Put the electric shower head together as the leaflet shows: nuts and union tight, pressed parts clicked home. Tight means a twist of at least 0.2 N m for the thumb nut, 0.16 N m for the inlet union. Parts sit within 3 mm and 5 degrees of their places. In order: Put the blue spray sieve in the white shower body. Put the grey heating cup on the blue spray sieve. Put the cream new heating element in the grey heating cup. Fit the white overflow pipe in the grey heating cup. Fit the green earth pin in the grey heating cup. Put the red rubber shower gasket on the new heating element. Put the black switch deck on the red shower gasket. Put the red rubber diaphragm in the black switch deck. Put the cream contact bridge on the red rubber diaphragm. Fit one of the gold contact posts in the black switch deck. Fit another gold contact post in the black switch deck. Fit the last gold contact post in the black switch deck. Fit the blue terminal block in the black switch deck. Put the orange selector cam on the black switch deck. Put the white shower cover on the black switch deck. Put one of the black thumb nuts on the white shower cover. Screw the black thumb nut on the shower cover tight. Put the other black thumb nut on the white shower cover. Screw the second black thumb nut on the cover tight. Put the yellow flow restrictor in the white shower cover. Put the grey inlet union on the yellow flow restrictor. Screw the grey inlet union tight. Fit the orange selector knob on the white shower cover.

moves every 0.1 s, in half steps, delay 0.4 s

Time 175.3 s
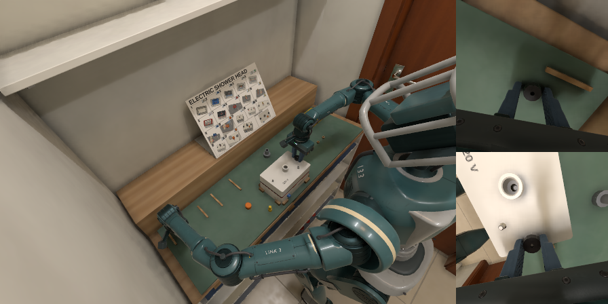C548 R552705420499600501447499585027e619648456 L423732343500600500420500560035e479661297

R500500500500614500500
R500500500500614500500
R500500500500606500500
R500500500500592500500
R500500500500582500500
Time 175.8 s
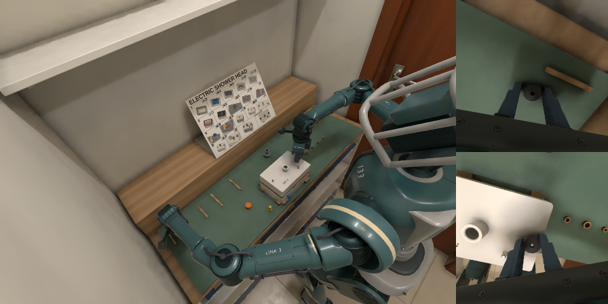C548 R552705420500600501544499590027e619648456 L423732343500600500420500560035e479661297

R500500500500580500500
R500500500500564500500
R500500500500534500500
hold
hold
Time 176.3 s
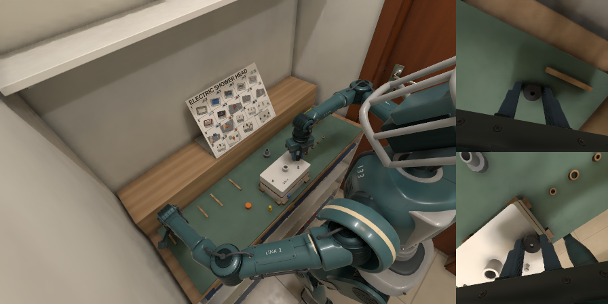C548 R552705420500600501597500524027e619649456 L423732343500600500420500560035e479661297

R500500500500530500500
R500500500500556500500
R500500500500564500500
R500500498500560500500e500498500
R500500498500560500500
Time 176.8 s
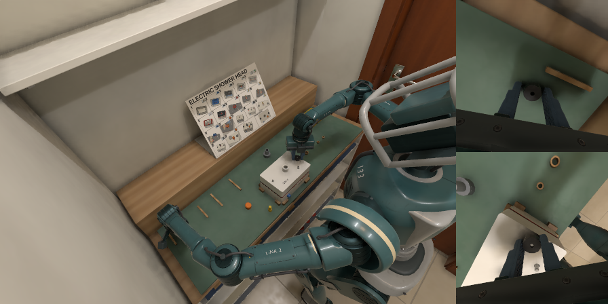C548 R552705420500600501600500496027e619649456 L423732343500600500420500560035e479661297

R500500500500558500500
R500500500500540500500
hold
hold
hold
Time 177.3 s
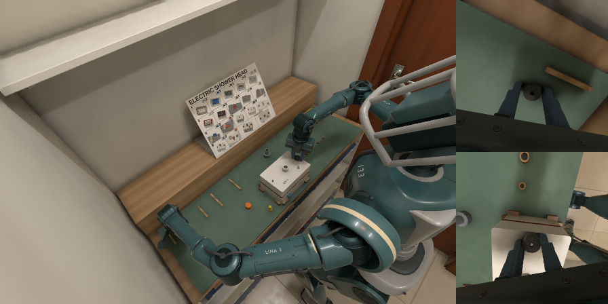C548 R552705420500600501586501449027e619650456 L423731343500600500420500560035e479661297

R500500500500502500518 L500500500500500500465
hold
hold
hold
hold
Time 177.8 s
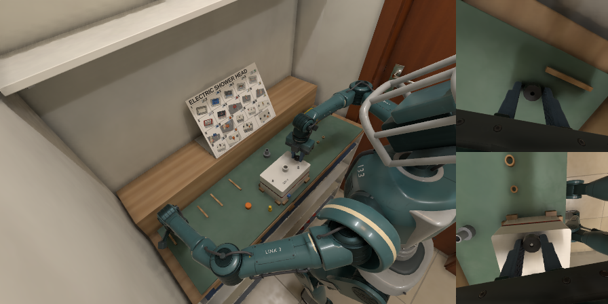C548 R552705420500600501576501435027e619650456 L423732343500600500420500560035e479661297

hold
R502486504500498500500 L504486502
R501462510500496500500 L510462505500502500500
R508452538500484500500 L537448518500506500500
R518468583500464500500 L578452538500512500500
R526486621498450500500 L607462554500518500500
R531496638500446500500 L619464558500520498500
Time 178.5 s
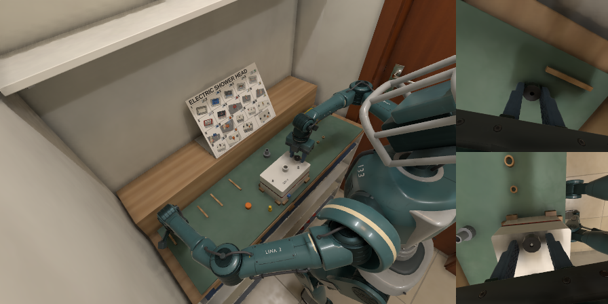C548 R552705420500600501576501435045e619649456 L423731343501600500420500560026e479660296

R529500632500446500500 L621464558500520498500
R526506621502448500500 L621464558500518498500
R519516593502460500500 L621464558500520498500
R511526553502478500500 L621466560500520498500
R503526518 L619466560500520498500
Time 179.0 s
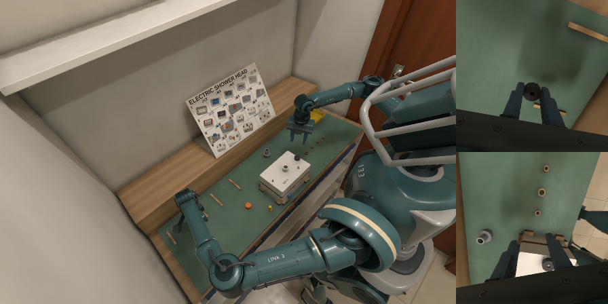C548 R557697442500600500592500462045e632647459 L443719353499600500427499568026e480656288

L621464560500520498500e491492556
Re500494502 L621464558500520498500
L619464558500518498500
L619466558498518498500
L619464558500520500500
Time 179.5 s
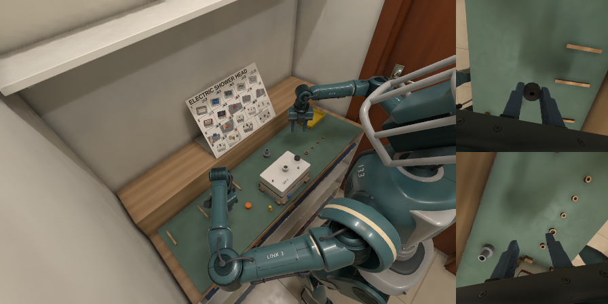C548 R562702462500600500599500489045e638649459 L474710368499600500440499580026e479655293

L613470556500520500500
L604478549500516500500
L576496538500512498500e515494565
L539514520
L512522507
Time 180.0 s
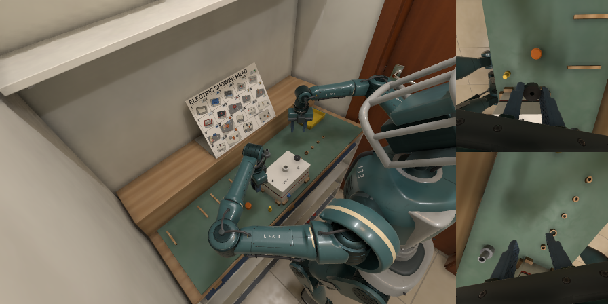C548 R561702462500600501599500489045e637648459 L505701383500600500455500589026e479653314

L502514500
hold
hold
L500502500
L500506500
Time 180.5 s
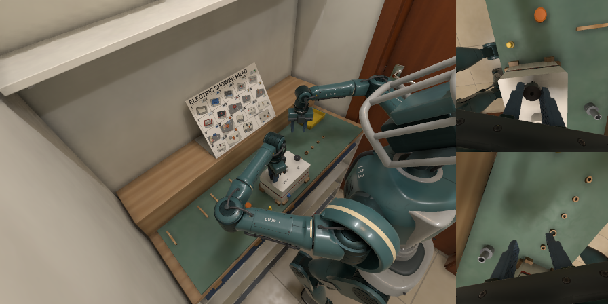C548 R561702462500600501599500489045e637648459 L522701391500600500463500593026e482653329

L500514500
L500520500
L500520500
L502518498
hold
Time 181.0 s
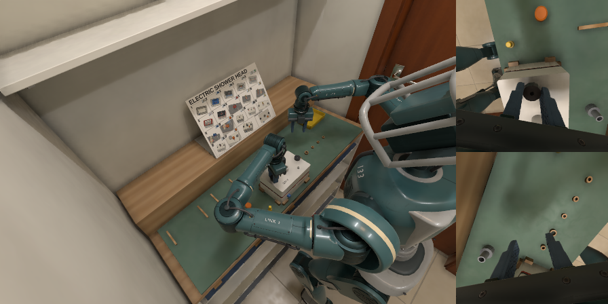C548 R561702462500600500599500489045e638648459 L522702391500600500463500593026e482654328

L502504500
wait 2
L502504498500548500500
L502504498500594500500
L502504498500616498500
L502504498500618498500
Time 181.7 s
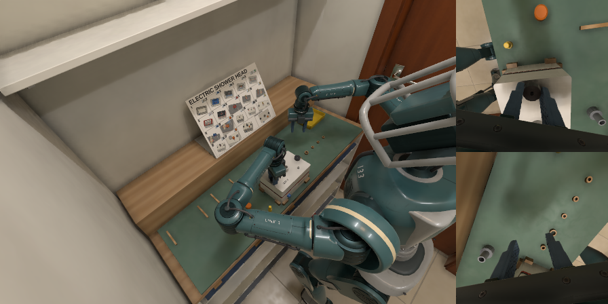C548 R561702462500600501599500489045e638648459 L521705391500600500463500593026e482655328

L502504498500618500500
L502504498500618500500
L502504498498618500500
L502504498498618500500
L500504498500618498500e498494496
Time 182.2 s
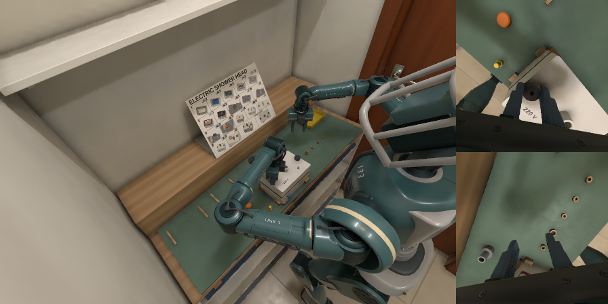C548 R561702462500600500599500489045e638648459 L521705391500600500534500594026e482655328

L500504498498618498500
L500504498498618500500
L500504498500618500500
L500504498500618498500
L500504498498618500500
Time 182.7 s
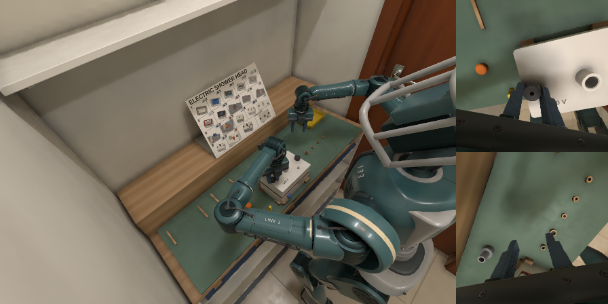C548 R561702462500600501599500489045e638648459 L521705391500600500598500517026e482654328

L500504498500620500500
L500504498500620498500e500490500
L500504498498618500500
L500504498498618500500
L500504500498618500500
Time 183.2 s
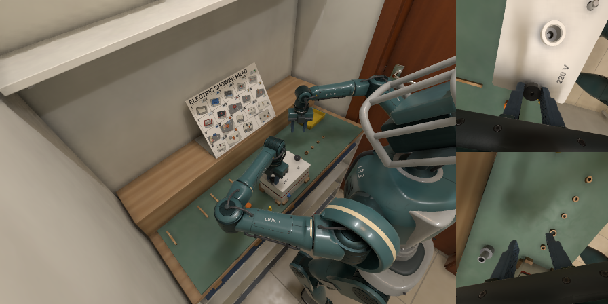C548 R562702462500600501599500489045e638648459 L521705391499600500565501424026e482653328

L500504500498618500500
L500504500500618498500
L500504500498618500500
L500504500498618500500
L500504500500618500500
